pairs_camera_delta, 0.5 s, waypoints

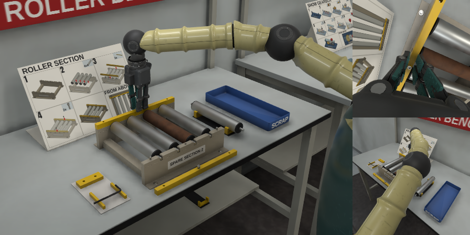R -134 -48 1509, 1 88 47, 72 32 -61, 18. Camera 783, -1 -88 -47

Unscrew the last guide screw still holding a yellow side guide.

position x=+4 y=+3 z=-7 rotation rx=+0.2 ry=+33.2 rz=+17.7
